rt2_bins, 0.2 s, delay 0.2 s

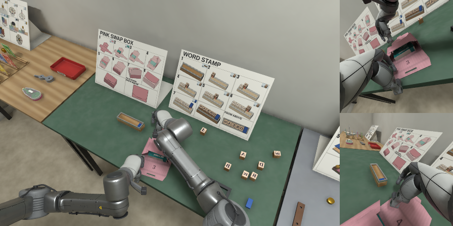R 725 59 53, -3 43 -90, 82 53 23, 15, tips 16 29 123, 18 73 124, 7 47 80, -11 43 71. L 523 37 11, 13 2 -99, -98 -17 -13, 14, tips 16 -29 122, 18 -72 123, 7 -47 80, -11 -43 71. Base. Camera 220 -265 918, 55 26 -79, 36 -93 -6

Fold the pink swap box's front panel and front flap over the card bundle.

0 124 125 118 128 128 128 219 128 128 128 128 128 128 128 128 128 128 128 128 128 128 128 128 128 128 221 128 128 128 128 128 128 128 128 128 128 128 128 128 128 128
